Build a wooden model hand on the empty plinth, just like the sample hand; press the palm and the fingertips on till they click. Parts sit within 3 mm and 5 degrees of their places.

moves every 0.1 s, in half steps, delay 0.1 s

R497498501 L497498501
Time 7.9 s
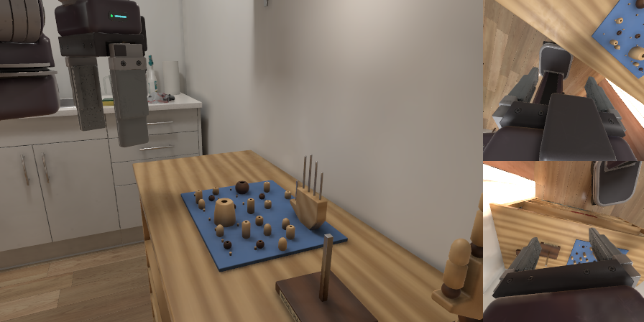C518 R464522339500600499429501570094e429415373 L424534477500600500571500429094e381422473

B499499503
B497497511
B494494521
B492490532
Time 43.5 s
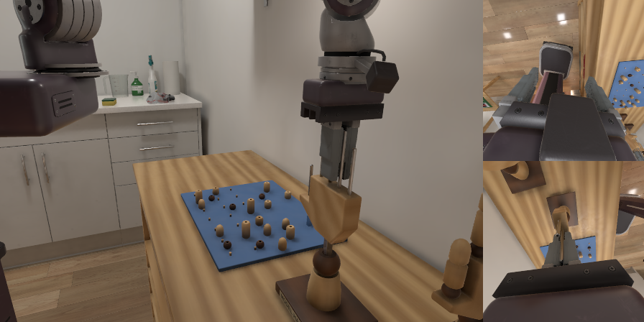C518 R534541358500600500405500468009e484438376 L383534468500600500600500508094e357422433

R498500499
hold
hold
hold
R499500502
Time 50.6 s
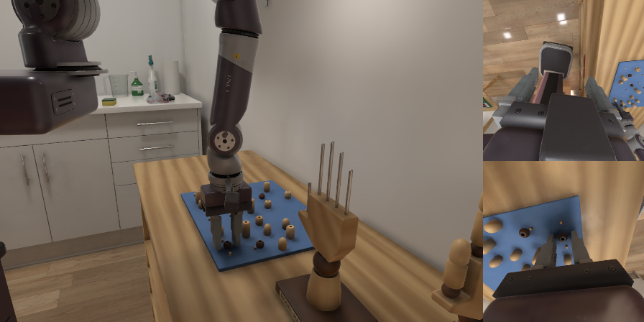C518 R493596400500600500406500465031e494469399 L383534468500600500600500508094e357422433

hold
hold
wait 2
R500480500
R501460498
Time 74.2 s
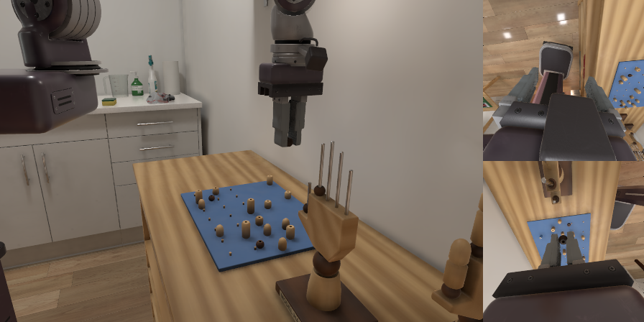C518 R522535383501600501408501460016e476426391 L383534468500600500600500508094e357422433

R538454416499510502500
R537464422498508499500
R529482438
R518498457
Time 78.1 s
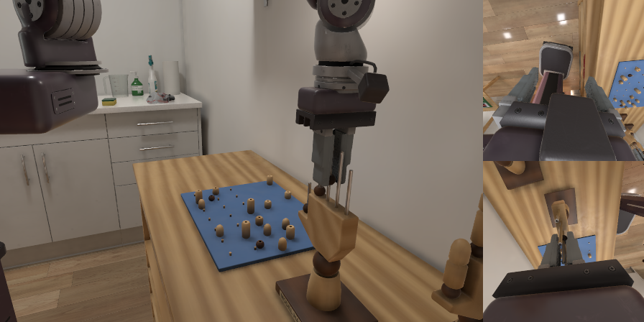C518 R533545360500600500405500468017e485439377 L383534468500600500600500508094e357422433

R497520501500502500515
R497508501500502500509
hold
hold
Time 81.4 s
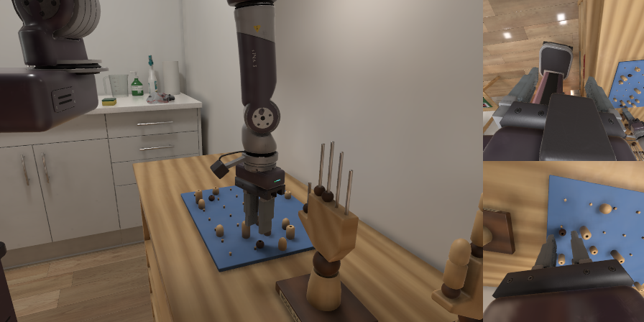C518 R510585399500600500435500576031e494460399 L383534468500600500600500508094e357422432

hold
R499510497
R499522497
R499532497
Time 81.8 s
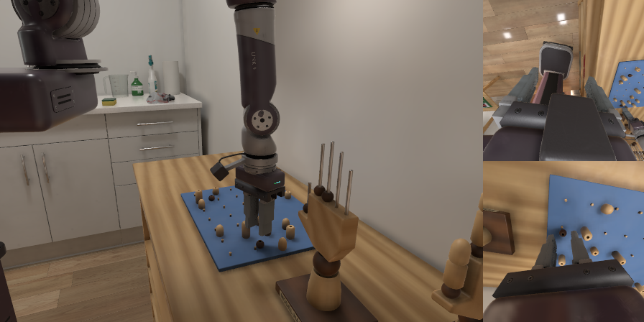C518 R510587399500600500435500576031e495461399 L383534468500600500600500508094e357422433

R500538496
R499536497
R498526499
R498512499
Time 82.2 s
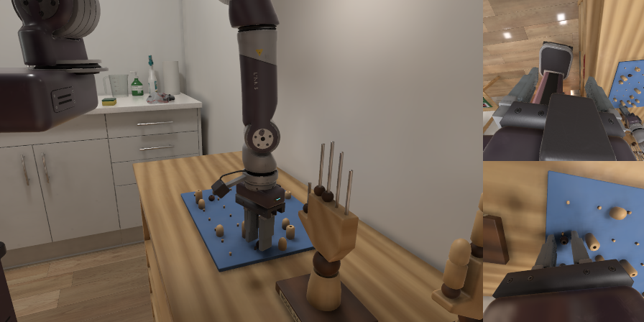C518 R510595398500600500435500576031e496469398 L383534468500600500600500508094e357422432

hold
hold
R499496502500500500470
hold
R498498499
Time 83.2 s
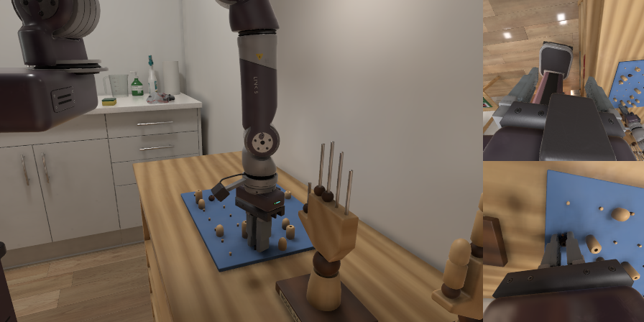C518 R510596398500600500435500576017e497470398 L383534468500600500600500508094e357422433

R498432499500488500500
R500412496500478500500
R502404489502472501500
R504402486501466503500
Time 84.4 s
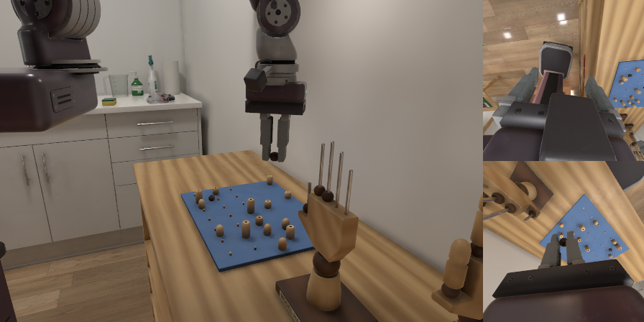C518 R516542386500600500403500524017e478427391 L383534468500600500600500508094e357422433

R532430438500464500500
R535436433500462500500
R538448427500462500500
R544462422498464499500
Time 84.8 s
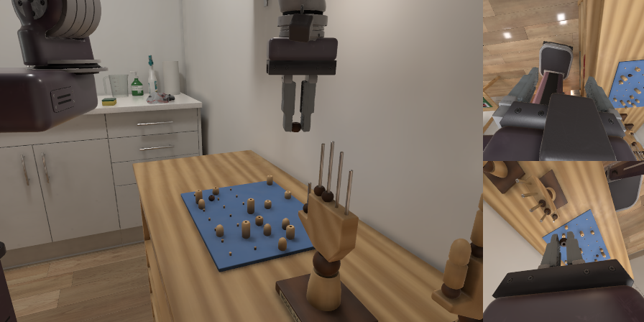C518 R524526373500600501400500496017e474422386 L383534468500600500600500508094e357422433

R545488420498466499500
R541510427498470499500
R527528451498482499500
R514536473
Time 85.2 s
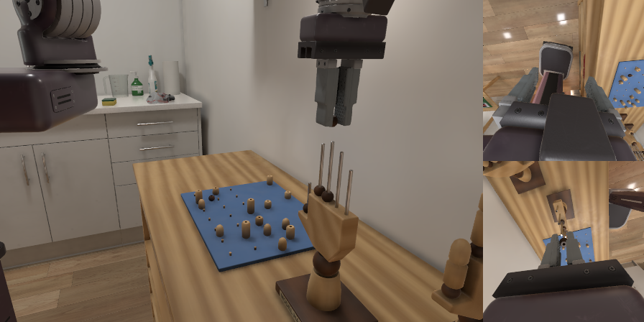C518 R533523357500600501404500471017e478428378 L383534468500600500600500508094e357422433

R503524490
hold
R497500501
hold
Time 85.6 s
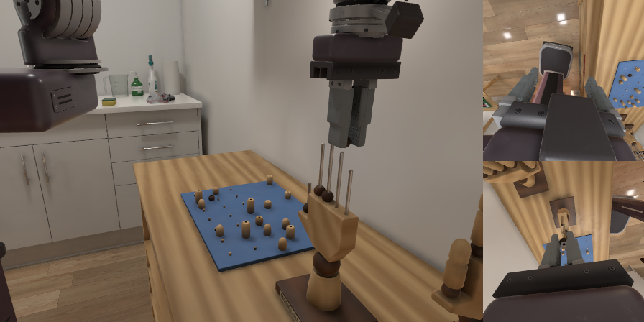C518 R535528353500600500405500469017e481433375 L383534468500600500600500508094e357422433

hold
R497502501
R497506501
R497508501
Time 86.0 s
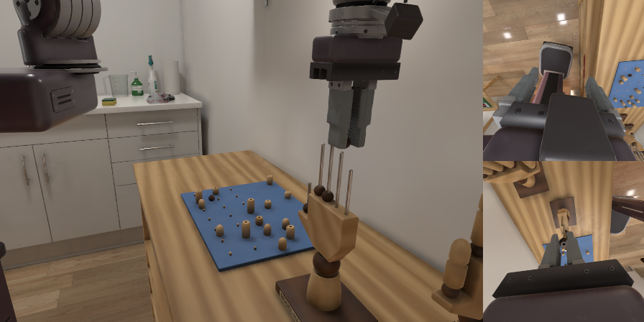C518 R535529353500600500405500469017e481433375 L383534468500600500600500508094e357422433

R497506501
R499504502
R499502502
R497500501
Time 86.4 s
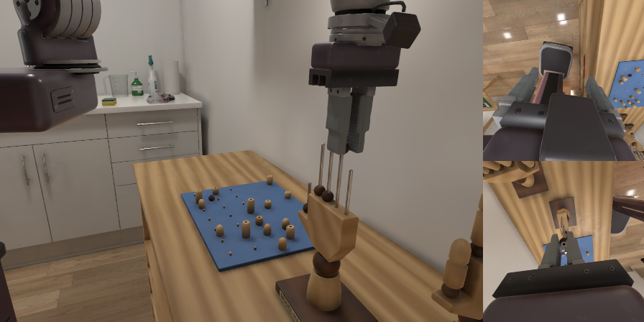C518 R535530353500600500405500469017e482434375 L383534468500600500600500508094e357422433

R497500501
R498500499
hold
hold
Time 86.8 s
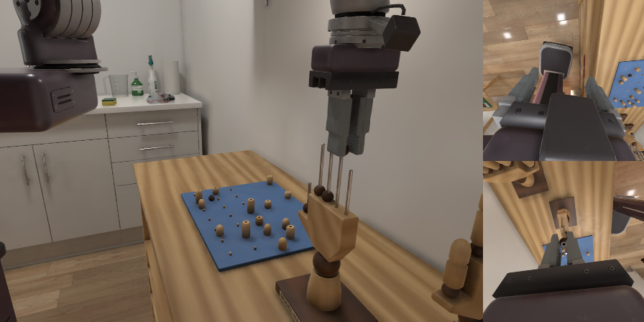C518 R535531353500600500405500469017e482434375 L383534468500600500600500508094e357422433

R497500501
hold
R497500501
R497500501
R497502501
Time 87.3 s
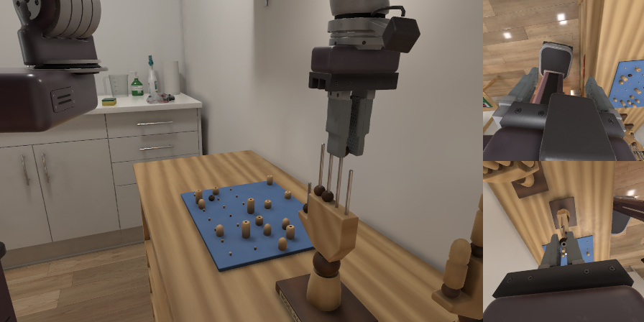C518 R535531353500600500405500469017e482434375 L383534468500600500600500508094e357422433

R497502501
R497504501
R497504501
hold
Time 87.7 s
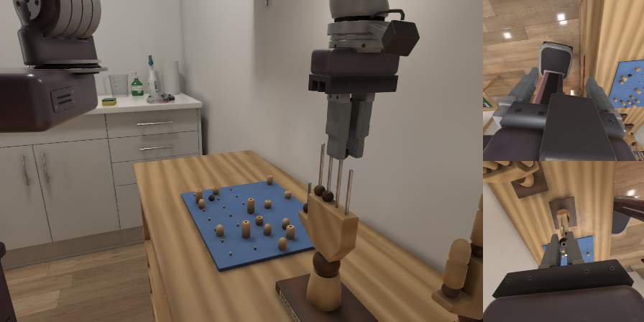C518 R535532353500600500405500469017e482435375 L383534468500600500600500508094e357422433

hold
hold
R497514501
R497530501
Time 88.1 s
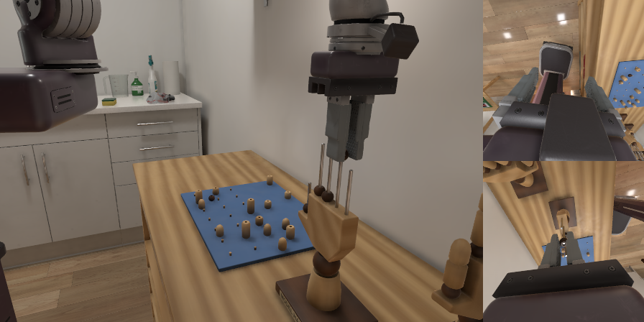C518 R535533353500600500405500469017e483435375 L383534468500600500600500508094e357422433

R498546499
R498556499
R497558501
R497550501
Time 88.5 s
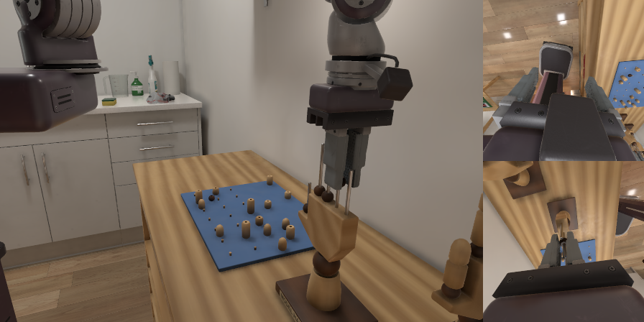C518 R535544353500600500405500469017e486441373 L383534468500600500600500508094e357422433

R497534501
R498516499500500500515
R497506501500500500509
R497500501
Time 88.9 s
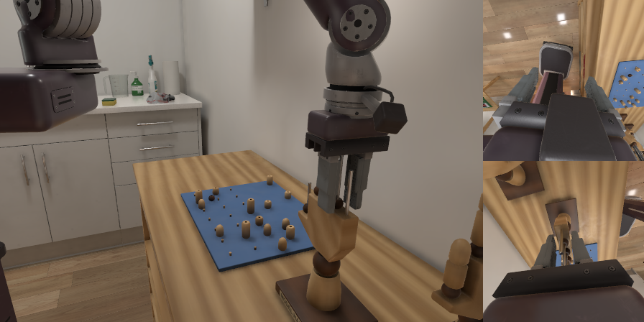C518 R535551353499600500405500469031e488446372 L383534468500600500600500508094e357422433

hold
hold
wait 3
R497476501
R497450501
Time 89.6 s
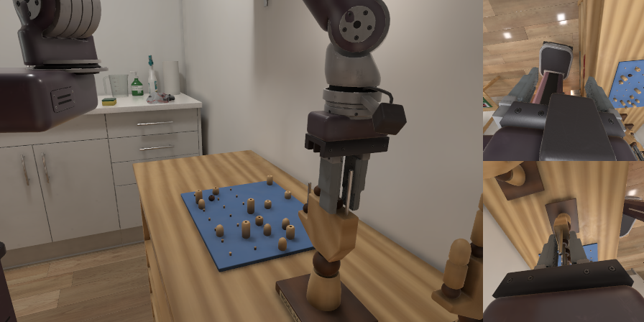C518 R535551353500600500405500469025e488446372 L383534468500600500600500508094e357422432

R497424501
R499406502
R495414509
R489434522500498500500
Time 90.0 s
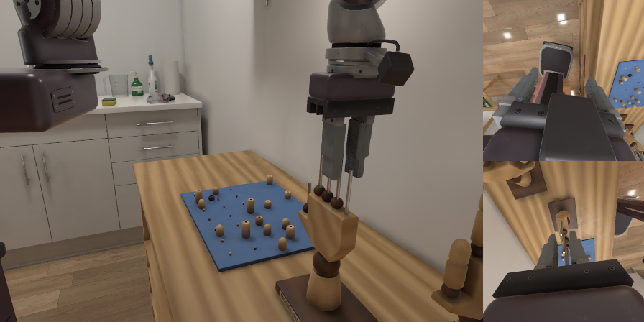C518 R535536353500600500405500469025e484437374 L383534468500600500600500508094e357422432

R478464550502490501500
R467490576502480501500
R458510591500474500500
R453522595500472500500
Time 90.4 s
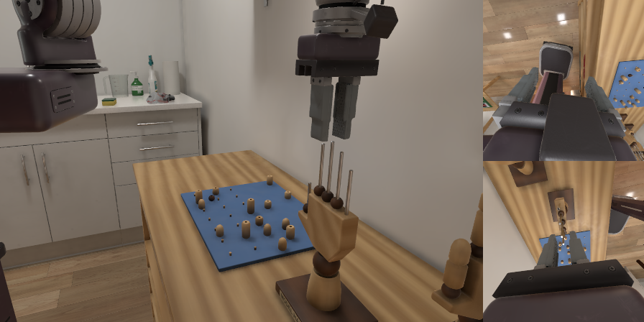C518 R531528363500600500408500461025e478428381 L383534468500600500600500508094e357422432

R452528593502470501500
R453532591502470501505
R452538588502470501500
R452540588502470501500
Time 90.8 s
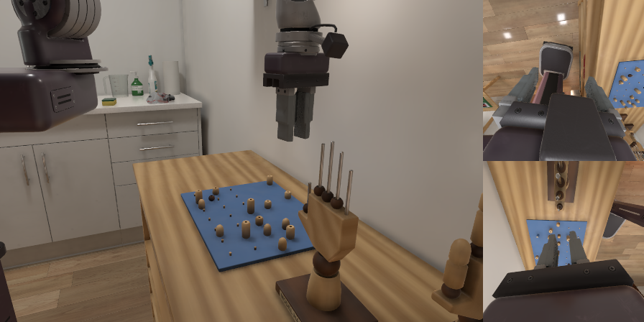C518 R521534383500600500418500442027e476424391 L383534468500600500600500508094e357422432

R452540585502470501500
R452542585500470500500
R452546585500470500500
R453546584502470501500
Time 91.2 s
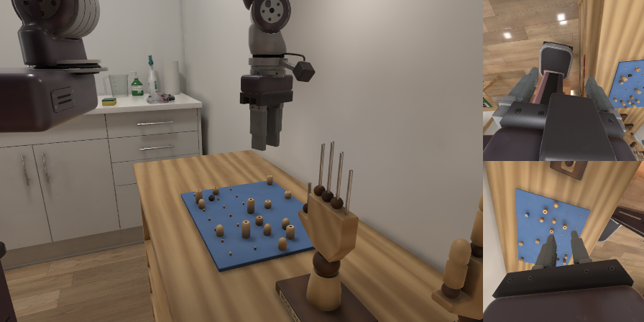C518 R512543402500600499434499425030e476426401 L383534468500600500600500508094e357422432

R451546583502470501500
R451548583503470499500
R452550581503470499500
R453552579502470501500
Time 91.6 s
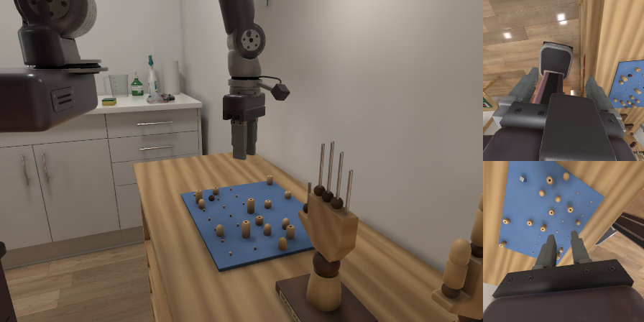C518 R502554421500600499452499412030e477431414 L383534468500600500600500508094e357422432

R454552577503472499500
R451554578503470499500
R452554576503470499500
R453558575502470501500
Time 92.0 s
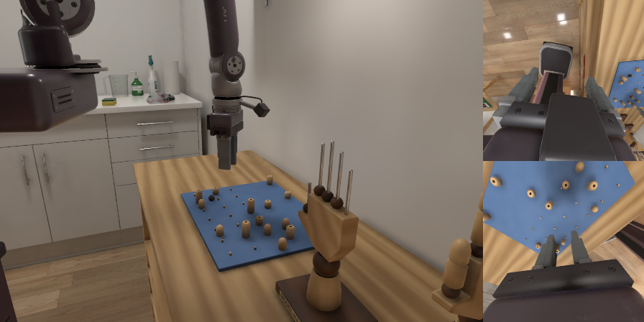C518 R492566438500600499473499404030e477441430 L383534468500600500600500508094e357422432

R456562570502474501500
R461562563503480499500
R471554545503488499500
R482542527
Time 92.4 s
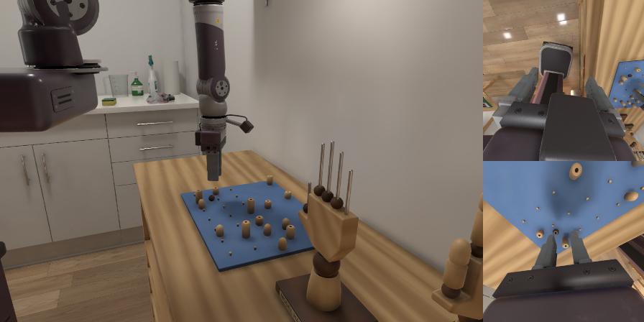C518 R482579454500600500491500400030e473453445 L383534468500600500600500508094e357422432

R493524512
R498504503501500498500
R500498500
hold
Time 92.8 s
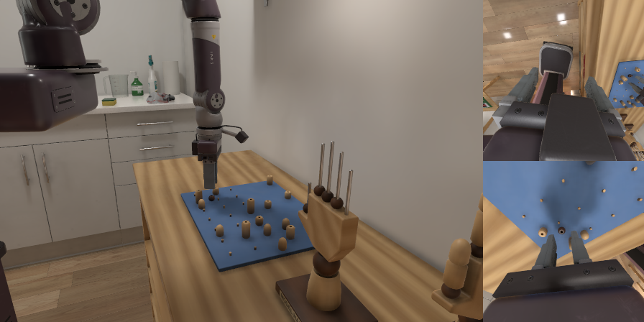C518 R480585457500600500493500400030e472459449 L383534468500600500600500508094e357422432

hold
R497508501
R498520503
R498532503
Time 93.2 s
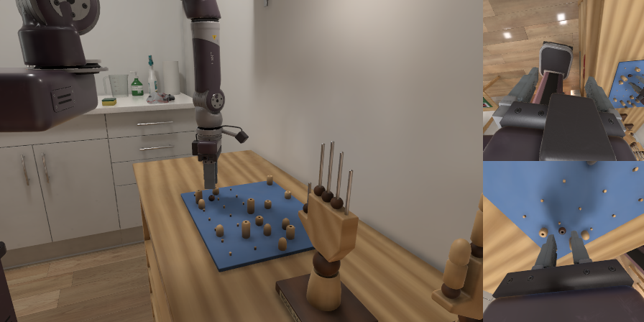C518 R480586458500600500493500400030e472460449 L383534468500600499600500508094e357422433

R497540501
R498536499
R498524499
R498512499
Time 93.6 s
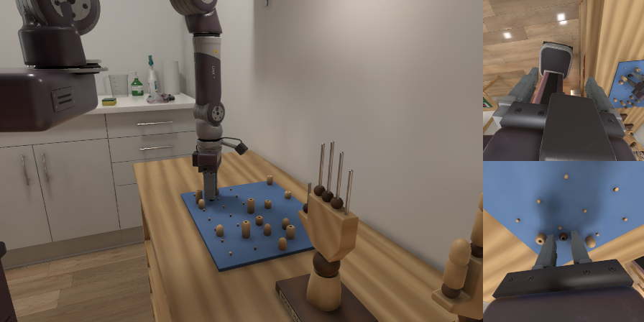C518 R480594458500600500493500400030e473468451 L383534468500600500600500508094e357422432

Re517502515
Re515498514
R498496496500500500470
hold
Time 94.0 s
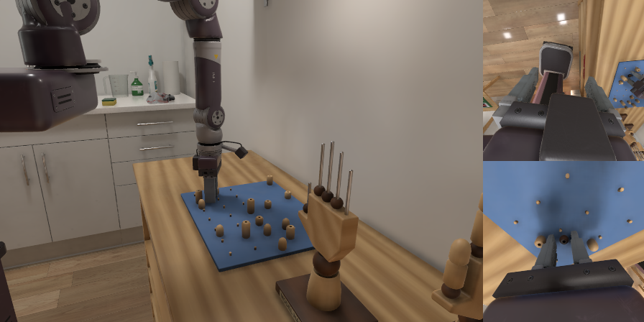C518 R480596458500600500493500400030e474470452 L383534468500600500600500508094e357422432

R498498499
hold
Re513498510
Re513498510 Le500502500
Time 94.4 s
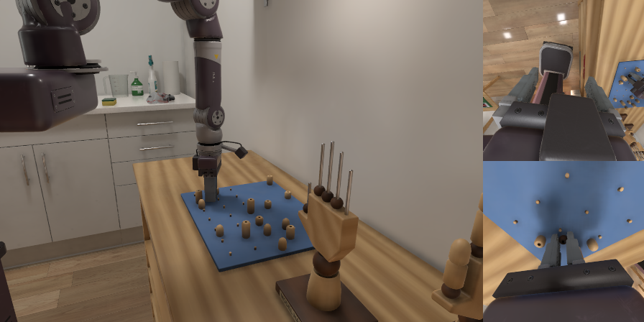C518 R480596458500600500493500400017e474470452 L383534468500600500600500508094e357422432

hold
hold
hold
R499476497
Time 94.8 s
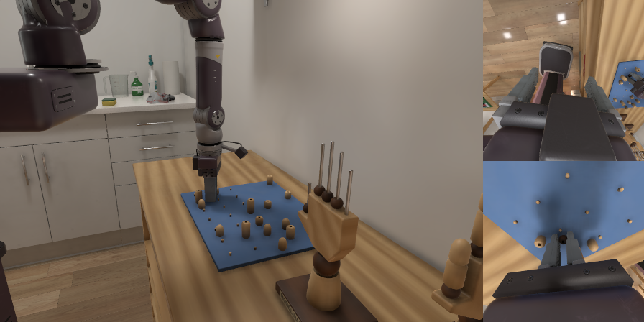C518 R480596458500600500494500400017e475469453 L383534468500600499600500508094e357423432

R502454492
R511436469500506500500
R523424446500514500500e510430441 Le503500502
R530426430499522502500e513432424
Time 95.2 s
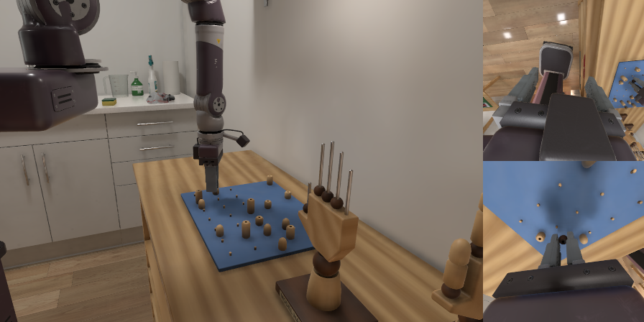C518 R482586454500600500490500400017e476461450 L383534468500600499600500508094e357423432

R532430422499526502500
R537434417499528502500
R538436416500528500500
R538438416500528500500
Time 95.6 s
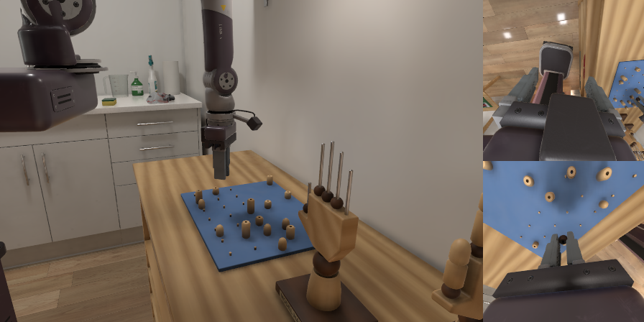C518 R490571437500600500471500404017e479446433 L383534468500600499600500508094e357422433

R538440416499528502500
R539440414499528502500
R540440412497528501500
R542440413497528501500
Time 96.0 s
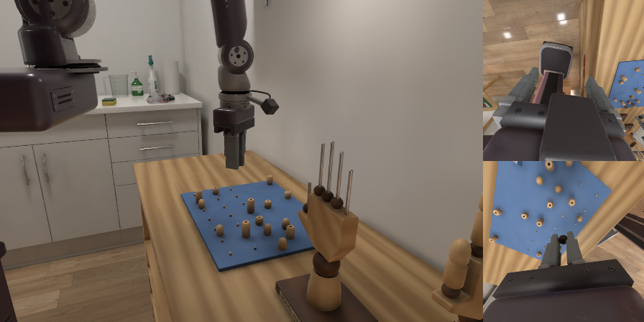C518 R499558419500600501452501412017e480435415 L383534468500600499600500508094e357422433

R543442412498530499500
R542444413498528499500
R542444413497528501500
R543444412497528501500
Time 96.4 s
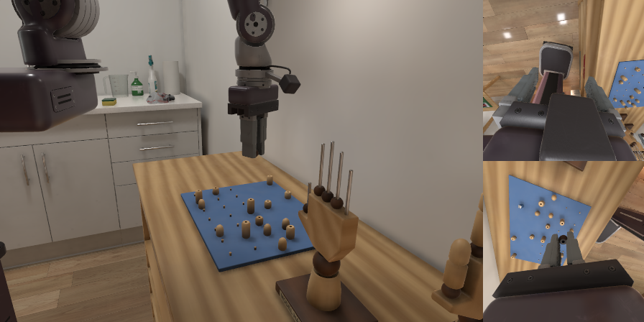C518 R508545400500600501434501425017e476427401 L383534468500600499600500508094e357422433

R546444411497528501500
R545446413499528502500
R546448411500528500500
R549450410498528499500
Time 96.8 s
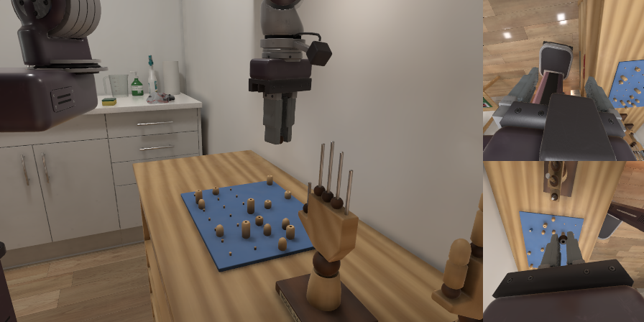C518 R518534381500600501420500440017e474423391 L383534468500600500600500508094e357422433

R549454410498528499500
R550460408497528501500
R550470408497528501500
R547496416498524499500
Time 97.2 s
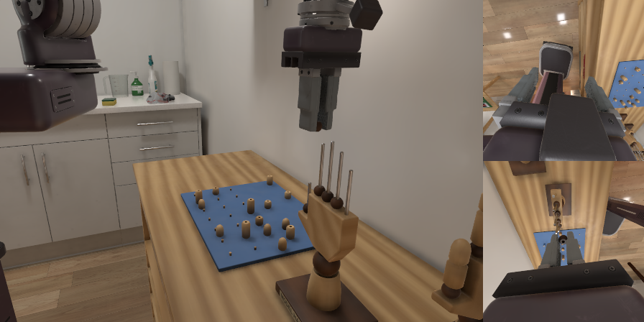C518 R529524362499600501409500458017e476425381 L383534468500600500600500508094e357422433

R539522430498518499500
R525542457498510499500
R510546483
R500530496
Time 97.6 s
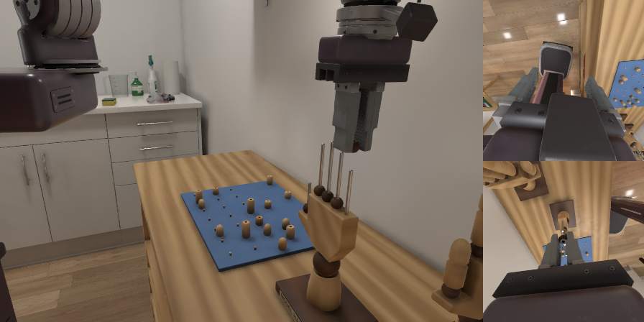C518 R536530349499600500405499469017e482435373 L383534468500600500600500508094e357422433

hold
hold
hold
hold
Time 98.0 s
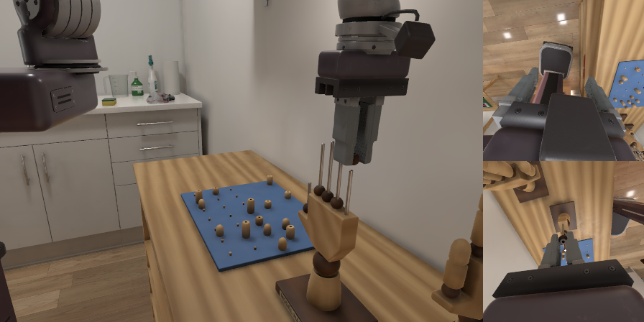C518 R536533349500600500405500469017e483437373 L383534468500600500600500508094e357422433

hold
R499498502
R499498502
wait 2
R497502501
R497506501
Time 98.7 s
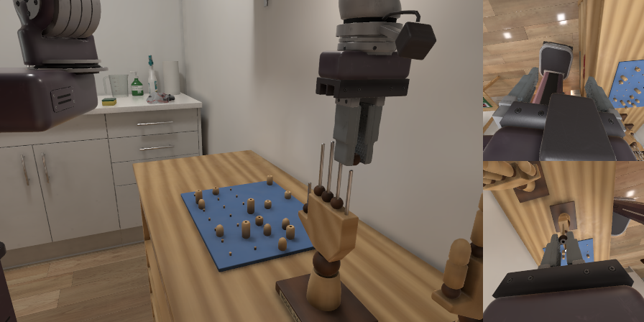C518 R536533349500600500405500468017e483437373 L383534468500600500600500508094e357422433

R498508499
R498506499
R497504501
R496502502
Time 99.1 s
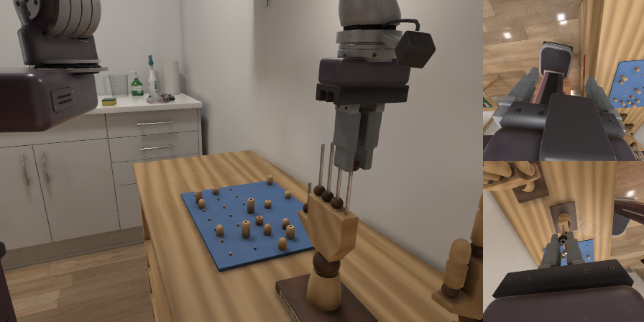C518 R536535349500600500405500468017e484438372 L383534468500600500600500508094e357422433

R496502502
R498502499
hold
hold
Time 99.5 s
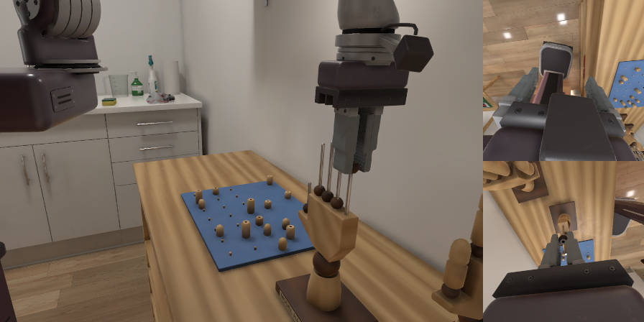C518 R536535349500600500405500468017e484439372 L383534468500600500600500508094e357422433

R498500499
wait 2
R497500501
R497502501
R497502501
R498502499
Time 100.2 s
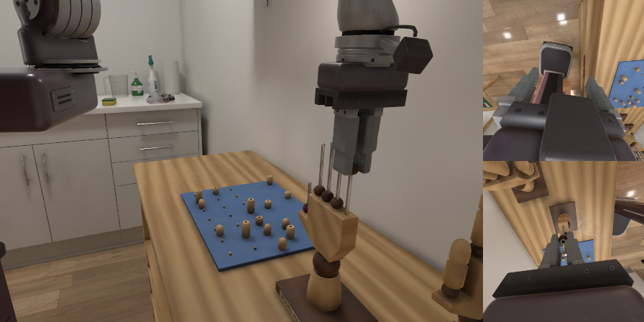C518 R536536349500600500405500468017e484439372 L383534468500600500600500508094e357422433

R498504499
R498504499
hold
hold
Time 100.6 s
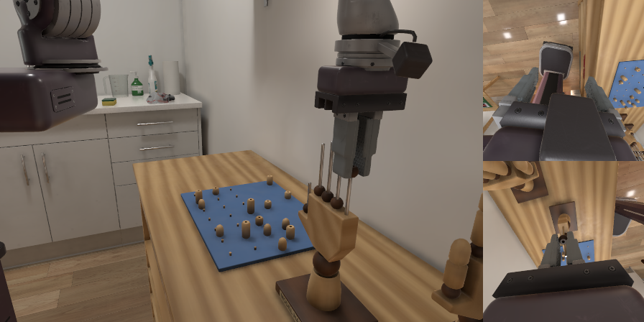C518 R536537349500600500405500468017e485440372 L383534468500600500600500508094e357422433

R498502499
R497518501
R497536501
R500550500
